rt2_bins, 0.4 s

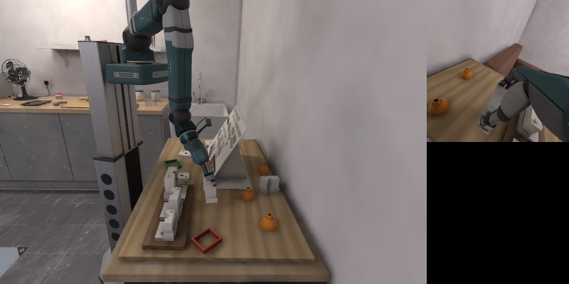R 469 -291 144, 39 15 -91, 38 -92 1, 56, tips 15 -2 124, 15 95 127, 7 45 63. Base. Camera 626 -952 528, -21 91 -36, 97 24 2

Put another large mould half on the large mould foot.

0 70 145 144 127 128 116 146 128 128 128 128 128 128 128 128 128 128 128 128
